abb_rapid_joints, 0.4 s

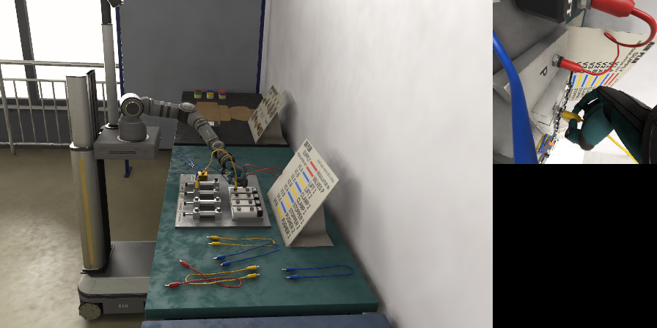R joints -15 97 -74 79 29 -1 -1, 536 -409 79, -20 -86 -46, 95 -30 14, 0, tips 12 29 90, 16 46 91, 5 38 53. Torso joints 594. Base. Camera 387 -1957 832, 11 92 -39, 99 -10 6
MoveAbsJ [-14.9,96.6,-73.8,79.0,28.8,-0.7,-1.5], vmax, fine, tool0;
g_MoveTo 0.3;
Set_thumb [12.2,29.3,89.8];
Set_index [16.2,46.4,91.2];
Set_middle [5.1,37.9,52.5];
Set_torso [593.9];
Set_base [0.0,0.0,0.0];

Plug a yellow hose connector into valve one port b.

MoveAbsJ [-15.0,93.9,-73.2,80.1,27.3,-1.0,-2.8], vmax, fine, tool0;
g_MoveTo 0.6;
Set_thumb [16.6,45.6,80.6];
Set_index [19.0,30.8,80.6];
Set_middle [5.1,37.9,52.6];
